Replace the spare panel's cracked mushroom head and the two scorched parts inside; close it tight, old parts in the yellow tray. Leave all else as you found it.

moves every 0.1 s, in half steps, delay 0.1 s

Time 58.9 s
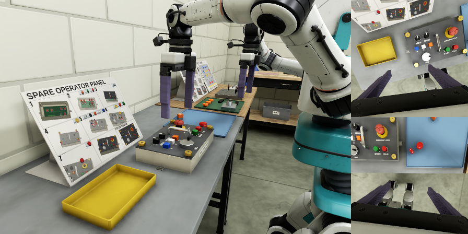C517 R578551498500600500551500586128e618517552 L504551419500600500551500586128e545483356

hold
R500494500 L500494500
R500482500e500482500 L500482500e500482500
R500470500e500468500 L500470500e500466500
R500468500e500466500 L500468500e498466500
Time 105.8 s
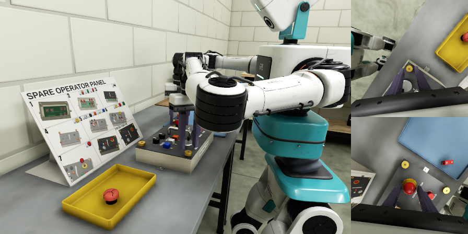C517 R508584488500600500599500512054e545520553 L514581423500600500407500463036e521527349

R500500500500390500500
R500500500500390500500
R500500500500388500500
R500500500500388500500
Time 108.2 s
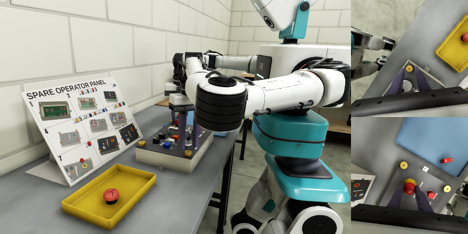C517 R508584488500600500599500486038e545520553 L514581423500600500407500463036e521526349

R500498498500612500500
R500498498498612500500
R500498498498610500500
R500498498500610500500e502492502
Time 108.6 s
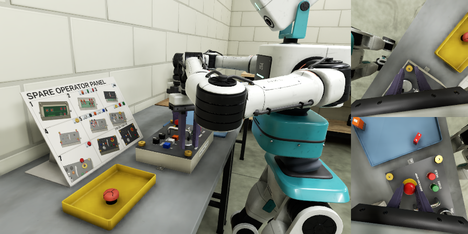C517 R508585488500600500555500417038e545520553 L514581423500600500407500463036e521526349

R500498498498612500500
R500498498498612500500
R500498498498610500500
R500498498498610500500
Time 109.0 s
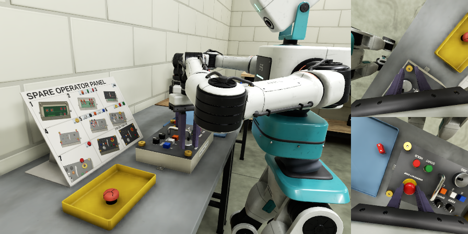C517 R508585488500600500475500403038e545519552 L514581423500600500407500463036e521527349

R500498498500612500500
R500498498500612500500
R500498498498610502500e502494502
R500498498500610502500
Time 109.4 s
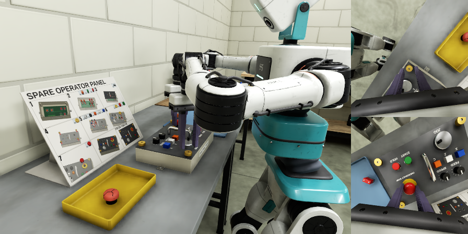C517 R508585488501600500411501453038e545519552 L514581423500600500407500463036e521527349

R500498498500604500516
R500498498500564502500
R500498498500522502500
hold
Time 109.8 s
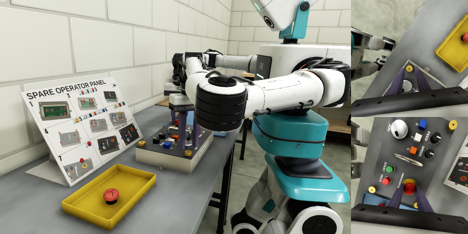C517 R508585488500600500402500520038e545519553 L514581423500600500407500463036e521526349

hold
hold
R500500502
hold
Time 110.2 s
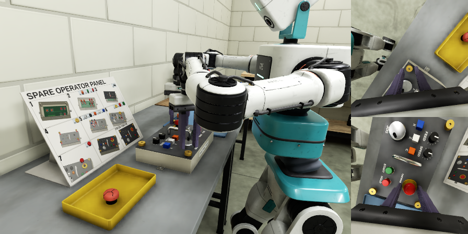C517 R508584488500600500402500522054e545519552 L514581423500600500407500463036e521526349

hold
R500500500500456500500
R500500500500414500500
R500500500500398500500
R500500502500398500500e502496502
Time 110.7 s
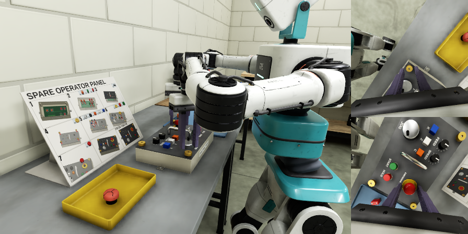C517 R508584488500600500401500490054e545519553 L514581423500600500407500463036e521526349

R500500502500398500500
R500500500500396500500
R500500498500396500500
R500500500500396500500
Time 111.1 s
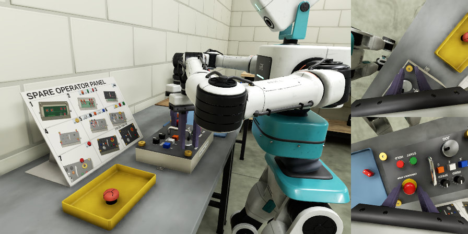C517 R508584488500600500436500423054e546519553 L514581423500600500407500463036e521527349

R500500500500398500500
R500500500500398500500
R500500500500396502500
R500500500500396502500e502498502
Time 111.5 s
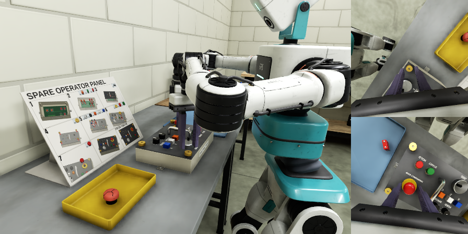C517 R508584488501600500509500400054e545520552 L514581423500600500407500463036e521527349

R500500500500398500500
R500500500500398500500
R500500500500396500500
R500500500500396500500
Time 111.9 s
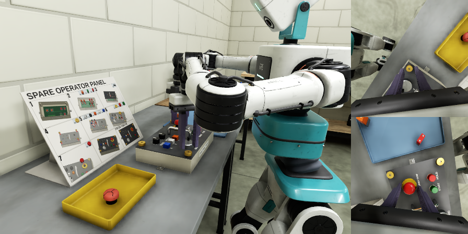C517 R508584488500600500576500435054e546520553 L514581423500600500407500463036e521527349

R500500500500398500500
R498500500500398500500
R500500500500396500500e502494502
R500500500500396500500
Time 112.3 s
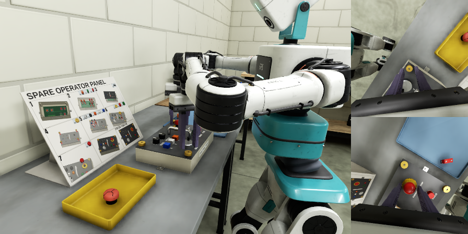C517 R508584488500600500600500508054e546520553 L514581423500600500407500463036e521527349

R500500500500398500500
R500500500500398500500
R500500500500398500500
R500500500502396500500
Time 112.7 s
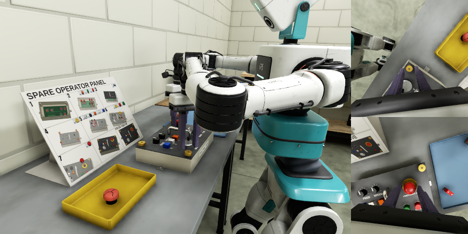C517 R508584488500600499565500576054e546520553 L514581423500600500407500463036e521526349

R500500500502396500500
R500500500500398500500
R500500500500398500500
R500500500500404500460
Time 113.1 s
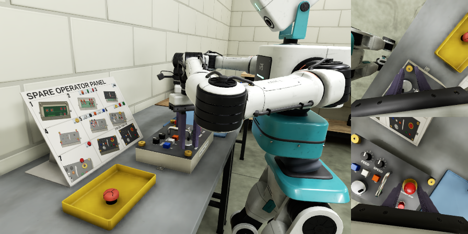C517 R508584488500600500493500600054e545521552 L514581423500600500407500463036e521526349

R500500500500440500460
R500500500500480500460
hold
R500500500500508500460e500494502
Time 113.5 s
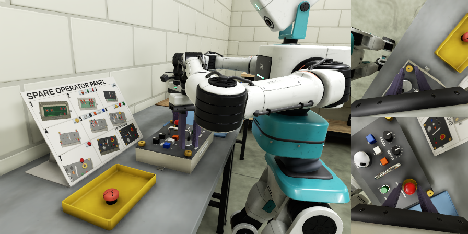C517 R508584488500600500449500586042e545521552 L514581423500600500407500463036e521526349

R500500498500542500490e500492498
R500500498500580500490
R500500498500600500490
R500500498500604500500
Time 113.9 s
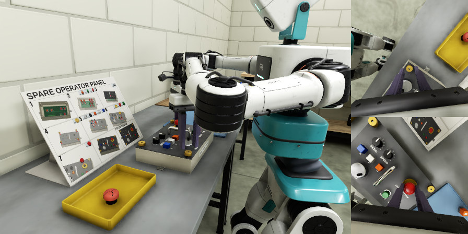C517 R508584488500600500478500598038e545520552 L514581423500600500407500463036e521527349

R500500498500602500500
R500500498500602500500
R500500498500602500500
R500500498500602500500e502494502
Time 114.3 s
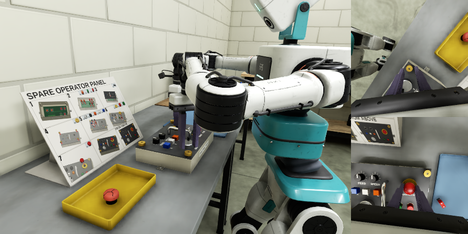C517 R508584488500600500553500585038e545521553 L514581423500600500407500463036e521527349

R500500498500602500500
R500500498500602500500
R500500498500602500500
R500500498500602500500
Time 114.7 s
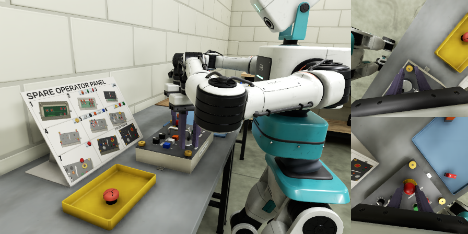C517 R508584488500600500597500524038e545520553 L514581423500600500407500463036e521527349

R500500498500602500500
R500500498500602500500
R500498498500602500500e500492500
R500498498500602500500
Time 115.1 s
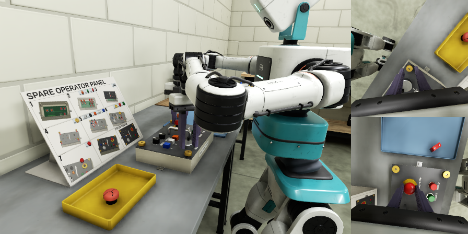C517 R508584488500600500586500450038e545520553 L514581423500600500407500463036e521527349

R500498498500602500500
R500498498500602500500
R500498498500602500500
R500498498500602500500
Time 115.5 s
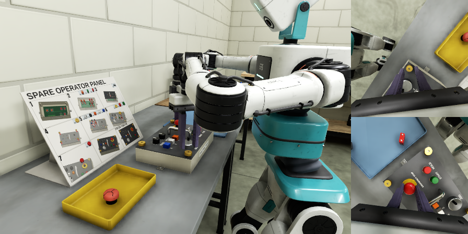C517 R508585488500600500527500404038e545519553 L514581423500600500407500463036e521527349

R498498498500602500500
R498498498500600500500e500494500
R500498498500586500500
R500498498500570500500
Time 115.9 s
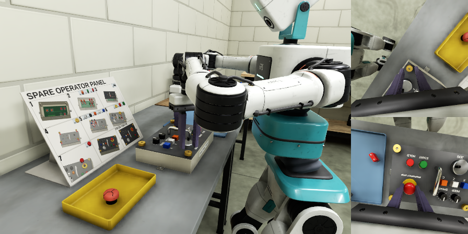C517 R508585488500600500453500412038e545519552 L514581423500600500407500463036e521527349

R500498500500562500500
R498498500498564500500
R498498500500546500500
hold
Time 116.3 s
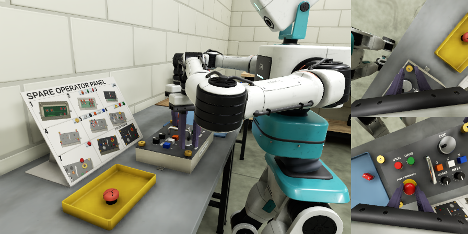C517 R508585488501600500420500440039e545519553 L514581423500600500407500463036e521527349

hold
R498498500500506500516
hold
hold
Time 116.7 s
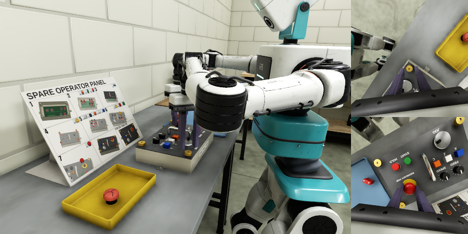C517 R508584488501600500416500446038e545519552 L514581423500600500407500463036e521527349

hold
hold
hold
hold
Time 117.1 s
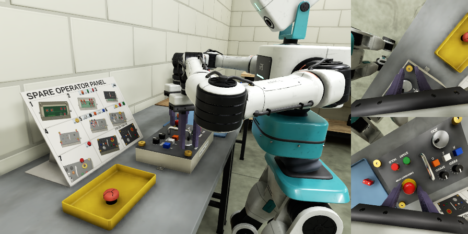C517 R507584488500600500415500448054e545519552 L514581423500600500407500463036e521527349

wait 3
R502498500 L500500500500502500500
R500480500 L500500500500512500500
R498462506500508502494 L500500500500522500500
R491460524500538500500 L500500500500516500500
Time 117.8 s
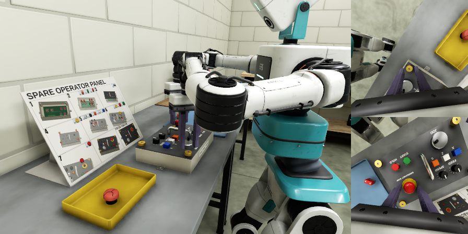C517 R508581488500600500414500448054e545518552 L514581423500600500405500469036e521527349

R483468544500568500487
R478482555500586500500e523482525
R478496559500590500486e525490527
R480506553500584500500
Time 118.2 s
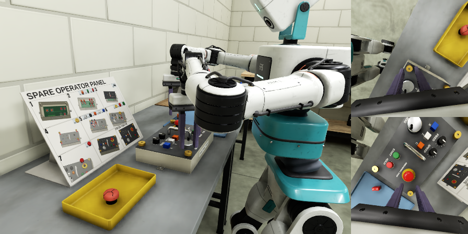C517 R504576498500600500400500498037e549514556 L514581423500600500404500473036e521527349

R483516546500574500500
R489526530500548500500
R496530514500522500500
R498520504
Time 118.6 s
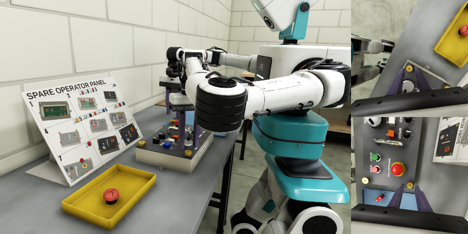C517 R501580506500600500410500543037e553516560 L514581423500600500404500473036e521527349

hold
R500500500
hold
hold
R500514500 L500514500
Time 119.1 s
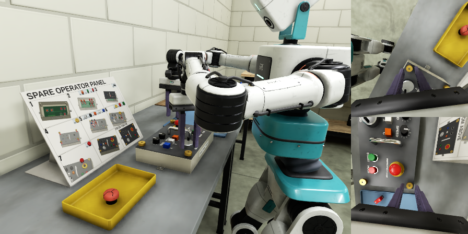C517 R501581506500600500410500544037e553517561 L514581423500600500404500473036e521527349

R500528500 L500530498
R500532502 L500534498
R500526500 L502526500
R500516500 L502514500
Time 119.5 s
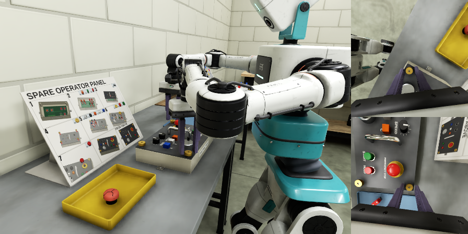C517 R501587506500600500410500544037e553519561 L514587423500600500404500473036e522529349

hold
hold
R500500500500500500463 L500500500500502500464
hold
hold
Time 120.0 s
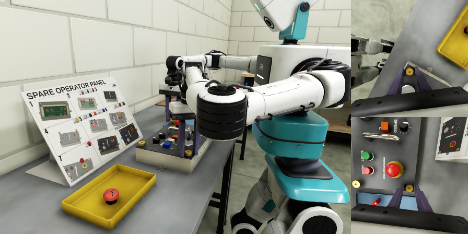C517 R501588506500600500410500544037e553520561 L514588423500600500404500474036e522530349

hold
hold
hold
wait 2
R500498500500454500500 L498500500500454500500
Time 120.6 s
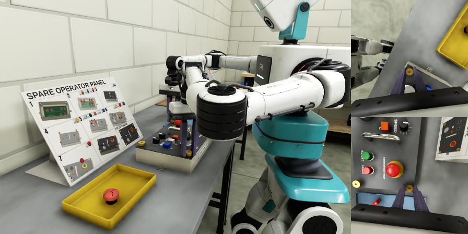C517 R501588506500600500410500544024e553520561 L514588423500600500403500474024e522530349

R500498500500408500500 L498500500500406500500e500498500
R500498500500392500500 L498500500500390500500
R500498500500392500500 L498500500500390500500
R500500500500390500500 L498500500500390500500
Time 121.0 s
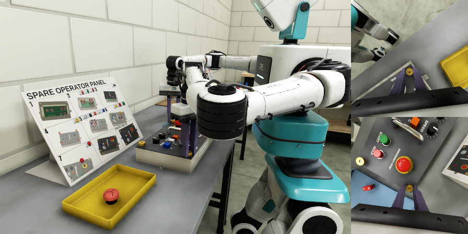C517 R501588506500600500400500491024e553520561 L515588423500600500431500428024e522530349

R500500500500390500500e500494500 L498500500500388500500e500502500
R500500500500390500500 L498500500500388500500
R500500500500390500500 L496500498500390500500
R500500500500390500500 L496500498500390500500
